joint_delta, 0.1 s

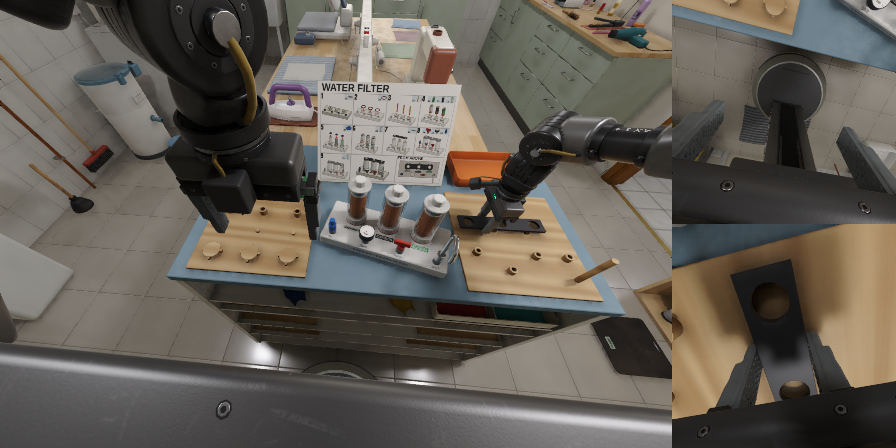R joints 98 38 -126 79 -61 12 -138, 581 -389 905, 0 0 -100, 100 1 0, 43. L joints 134 20 -82 138 -70 43 -141, 297 110 1220, 0 0 -100, 0 -100 0, 110. Torso joints 780. Camera 123 6 1467, 59 5 -80, 9 -100 0

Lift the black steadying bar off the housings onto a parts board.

R500500500498500501499516 L500500500499500500499500
